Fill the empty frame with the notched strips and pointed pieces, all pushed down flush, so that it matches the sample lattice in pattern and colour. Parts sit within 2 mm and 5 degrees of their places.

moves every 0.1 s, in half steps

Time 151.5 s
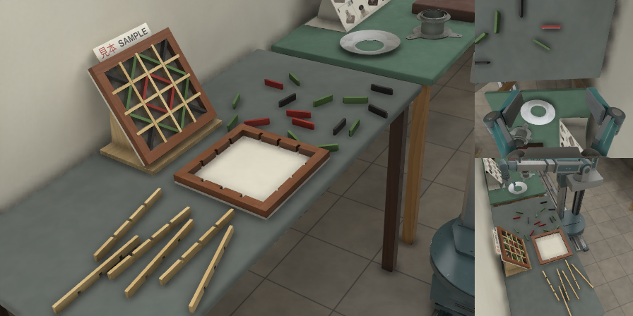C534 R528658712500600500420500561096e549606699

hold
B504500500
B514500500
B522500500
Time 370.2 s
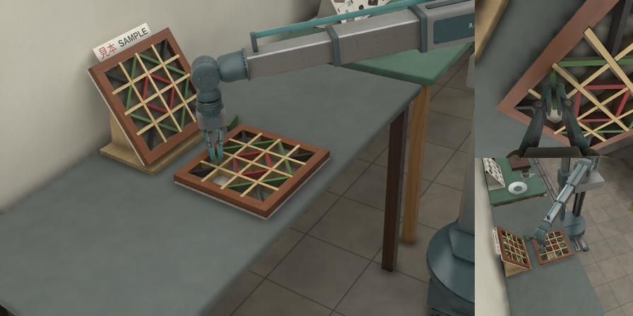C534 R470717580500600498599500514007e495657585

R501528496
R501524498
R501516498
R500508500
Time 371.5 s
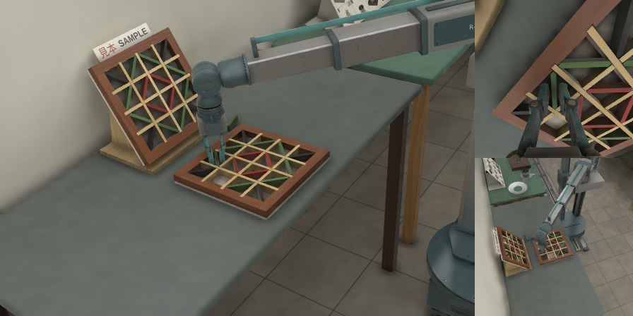C534 R470718580500600500599500514016e495660583

R507440536500510500500
R513448570500518500500
R519462600500528500500
R523476622500536500500
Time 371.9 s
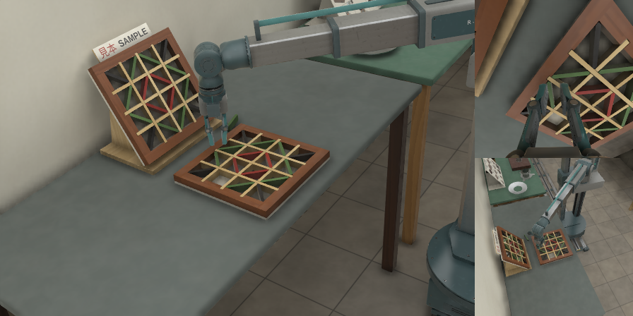C534 R472710591500600500600500503024e497652591

R526488639500544500500
R524496642500546500500
R521500643501546498500
R518506633501542498500
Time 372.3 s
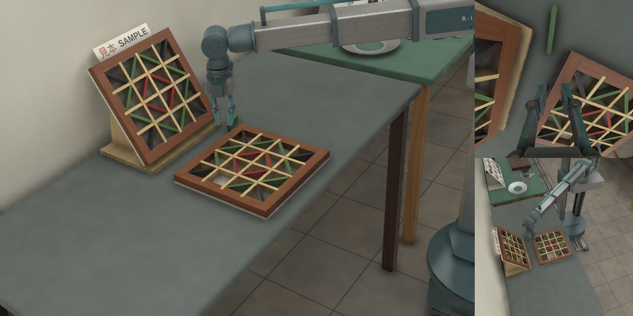C534 R476709614500600500598500478024e501651611

R518514622501534498500
R518522597500526500500
R516526572500518500500
R510524546
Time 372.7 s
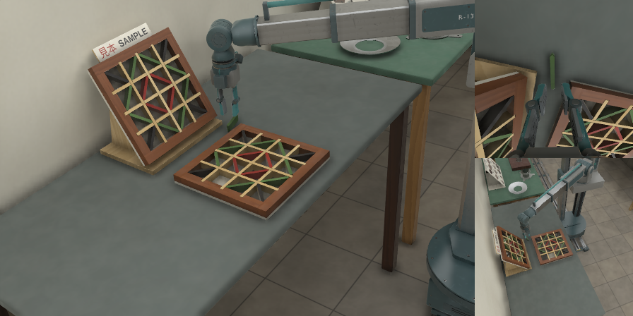C534 R479713630500600499593500464024e503653626

R504516522
R500508510502502501500
R501502503
hold
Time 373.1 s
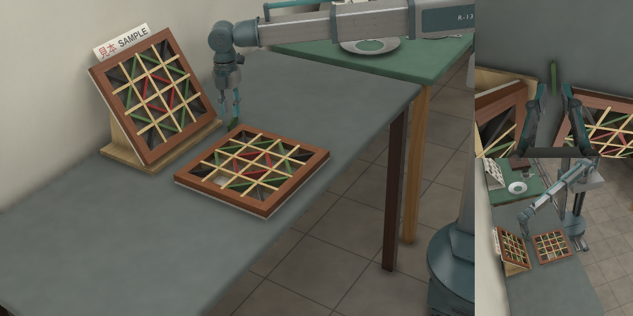C534 R479714632500600500593500463024e504655628

hold
R502516504
R504534508
R503548509
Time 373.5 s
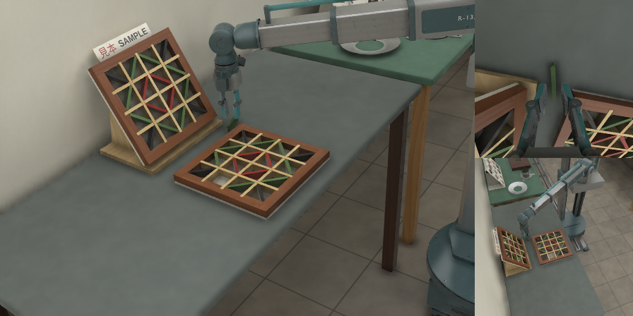C534 R480717632500600500593500463024e504657629

R503550507
R501536503
hold
hold
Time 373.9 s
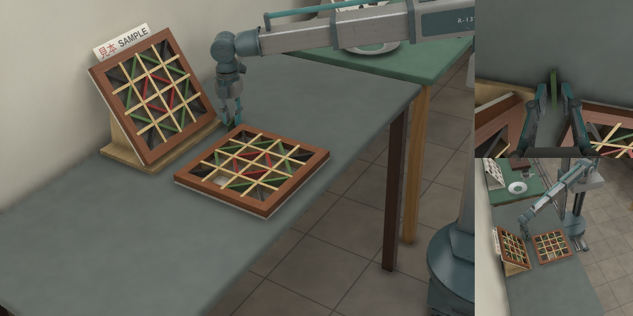C534 R480723633500600500593500463024e504662629

R500502500500502500476
hold
hold
hold
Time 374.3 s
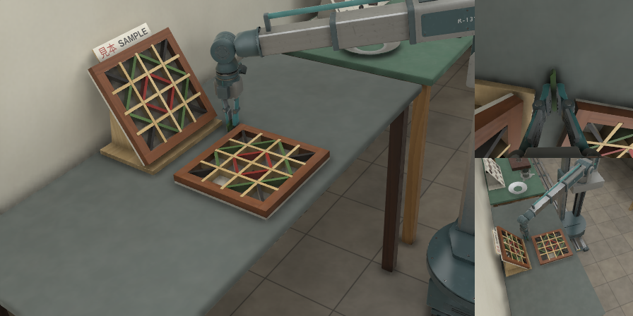C534 R480723633500600500592500462008e504662629

hold
hold
hold
hold
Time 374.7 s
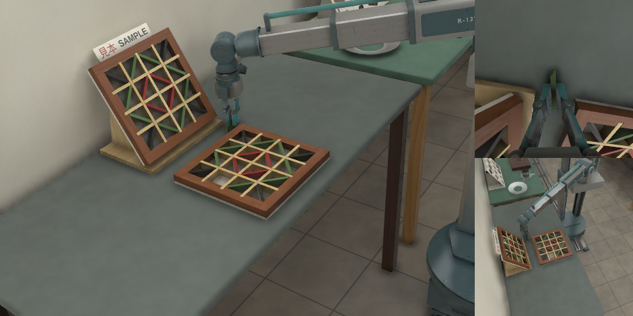C534 R480723633500600500592500462007e504662629

R499476502
R498452499500498500500
R495426475500494500500
R494418442498488499500
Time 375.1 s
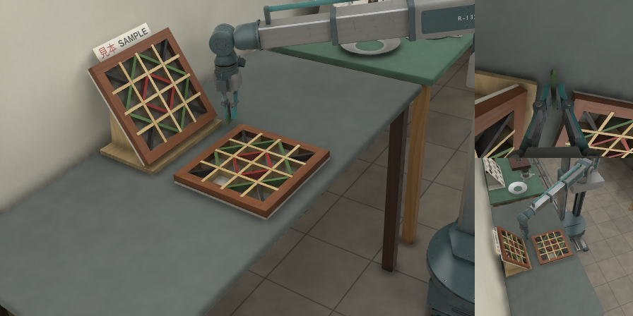C534 R480715631500600500593500463007e504657629

R488434397497482501500
R487460363494474501500
R486482340494468501500
R487494331494464501500
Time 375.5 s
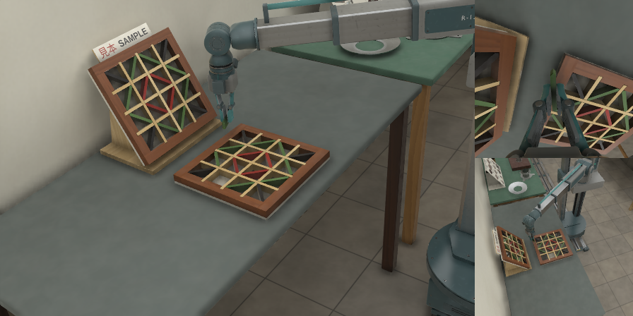C534 R477708610500600498597500477007e503650613

R489498332494462501500
R491498333492462502500
R487498336492462502500
R486500337493464500500
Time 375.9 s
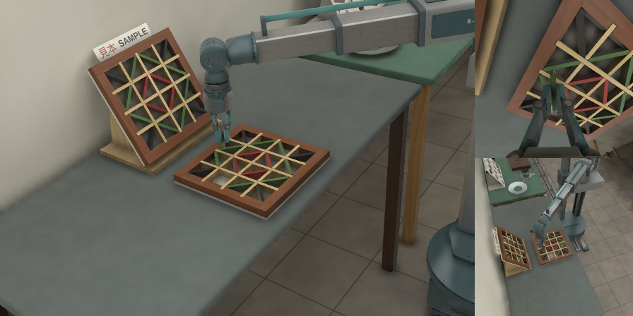C534 R475708583500600494600500498007e501650591

R486508347493470500500
R491518365496476499500
R495528397496482499500
R498534428497488501500
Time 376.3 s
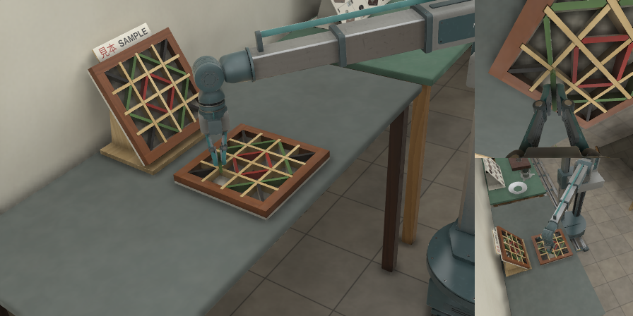C534 R474711562501600492599500512007e498652572

R498526460
hold
R499504494
hold
hold
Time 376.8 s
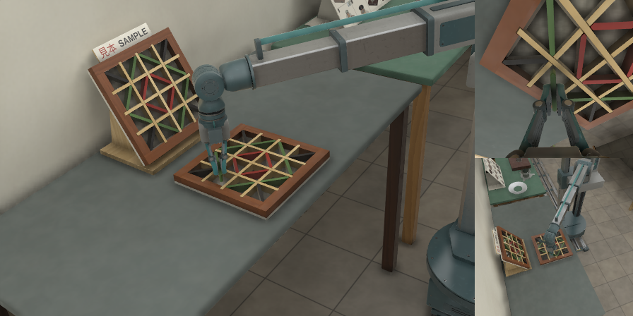C534 R474713559501600491599500514007e497655568

R499510502
R501520503
R498520506
R500514507
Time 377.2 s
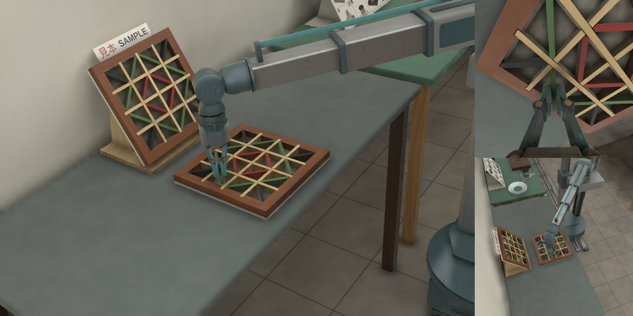C534 R473716559501600491599500514007e497657569

R499508504507500500500
R502508501513500502500
R501516498516500501500
R501524496513500502500
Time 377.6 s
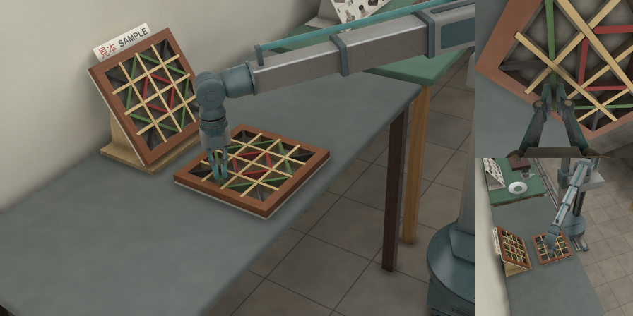C534 R473718559500600498599500514007e497658566

R501526498
R500524500
hold
hold
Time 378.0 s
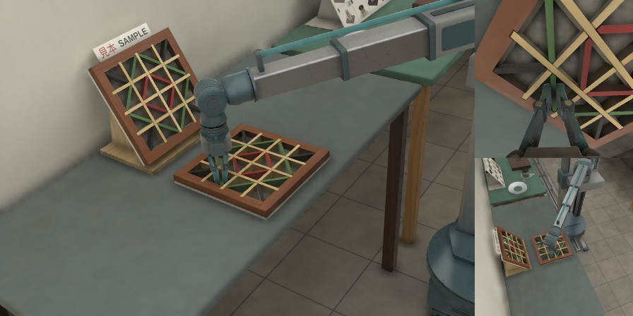C534 R474721559500600500599500514007e498661564

R500504500
hold
hold
R500504500500500500515
R500504500500500500509
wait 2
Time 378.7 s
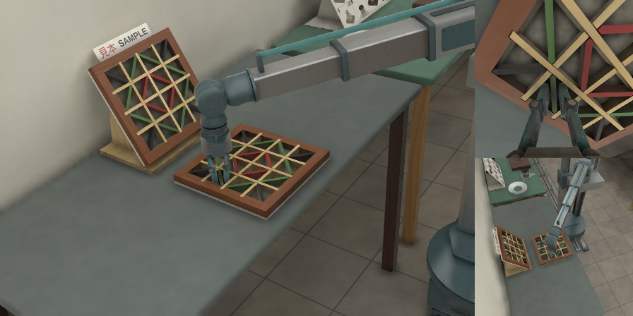C534 R474721559500600500599500514016e498661564

R500488500
R500466500
R506440499
R512414496
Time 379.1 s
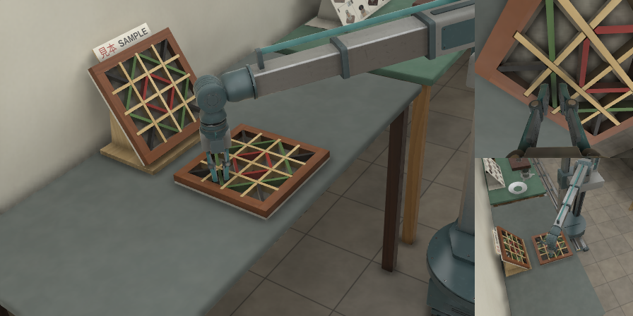C534 R474717559500600500599500514016e498658565

R529398493500500500540
R548386490500500500540
R571386488500500500540
R588390488500500500540
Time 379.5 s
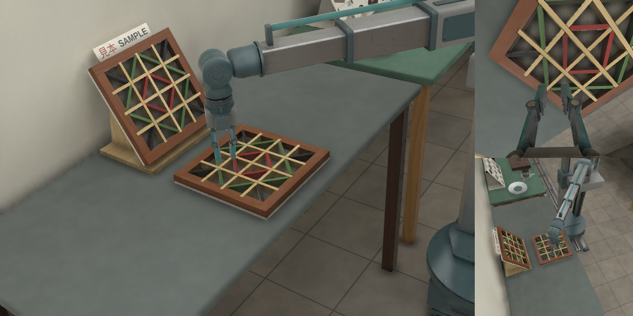C534 R480700558500600500599500514029e505642564

R594404487500500500540
R592420486501500498540
R581438488501500498540
R566454489
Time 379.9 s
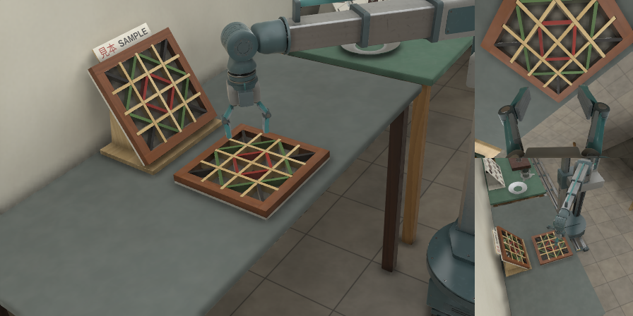C534 R495685556500600500599500514083e519630562

R546472493
R525486495
hold
hold
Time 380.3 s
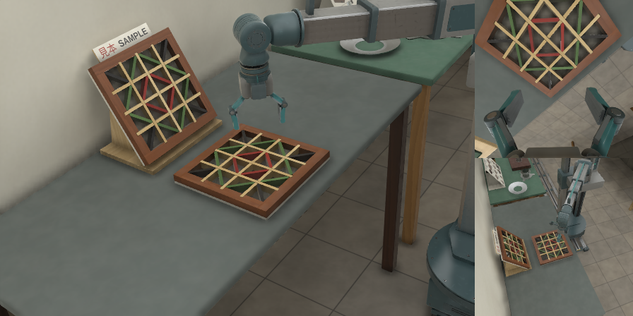C534 R501682555500600500599500514096e525627561

hold
hold
R500500500
hold
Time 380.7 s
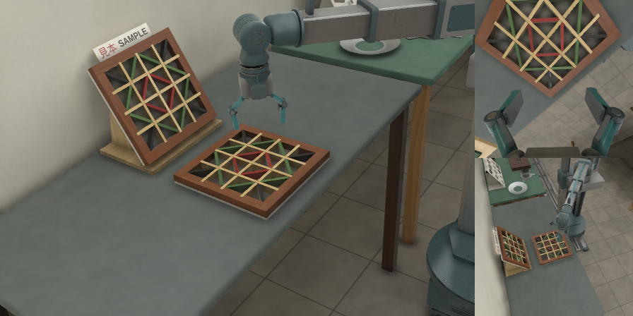C534 R501682555500600500599500514096e525627561

hold
hold
hold
hold
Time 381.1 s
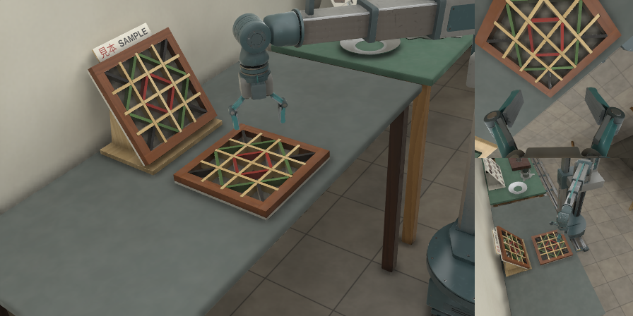C534 R501682555500600500599500514096e525627561

done
